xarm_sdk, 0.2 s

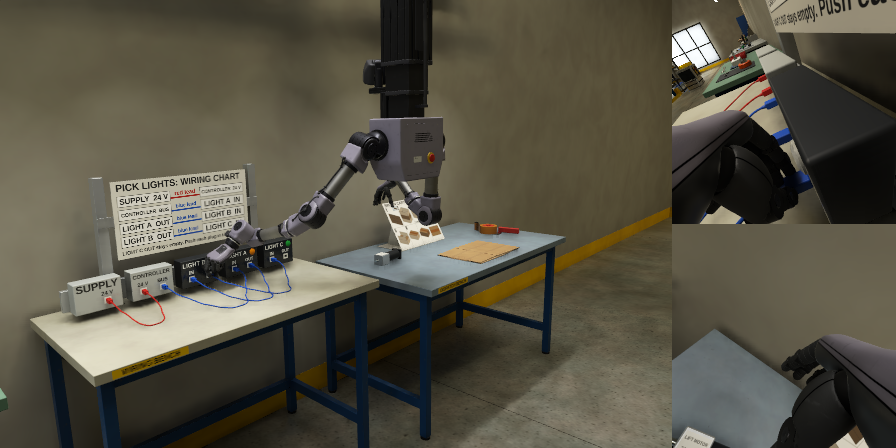R 385 -271 245, 0 0 -100, 100 0 0, 96, tips 15 -12 123, 26 105 124, 5 106 125, -16 106 122, -40 102 103. L 458 711 68, 26 10 -96, 7 -99 -9, 7, tips 14 -36 123, 22 -60 126, 5 -57 125, -12 -43 56, -28 -40 51. Base. Camera -1463 1744 677, 73 -66 -19, -67 -74 -3
right.set_servo_cartesian([385.3, -270.6, 245.0, 180.0, 0.0, 90.0])
right.set_gripper_position(850)
right.move_thumb(15.0, -12.1, 123.0)
right.move_index(25.9, 105.5, 124.4)
right.move_middle(5.0, 106.4, 125.3)
right.move_ring(-16.1, 106.2, 121.7)
right.move_little(-39.7, 102.0, 103.2)
left.set_servo_cartesian([458.0, 711.0, 68.0, -174.7, -15.3, 2.6])
left.set_gripper_position(65)
left.move_thumb(13.6, -36.2, 123.3)
left.move_index(21.6, -60.4, 125.6)
left.move_middle(5.0, -56.9, 125.1)
left.move_ring(-11.8, -43.2, 55.5)
left.move_little(-27.7, -40.0, 50.8)
base.move(0.0, 0.0, 0.0)

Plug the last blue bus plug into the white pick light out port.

right.set_servo_cartesian([384.7, -270.2, 244.8, 180.0, 0.0, 90.0])
right.move_thumb(15.0, -12.0, 123.1)
right.move_index(25.9, 105.4, 124.4)
right.move_ring(-16.1, 106.2, 121.8)
left.set_servo_cartesian([456.7, 712.6, 67.0, -174.6, -15.2, 2.6])
left.set_gripper_position(0)
left.move_thumb(15.6, -40.2, 121.3)
left.move_index(21.6, -60.4, 123.6)
left.move_middle(5.0, -58.9, 123.1)
left.move_ring(-11.8, -40.2, 61.5)
left.move_little(-27.7, -39.0, 54.8)
base.move(-0.1, 0.0, 0.0)
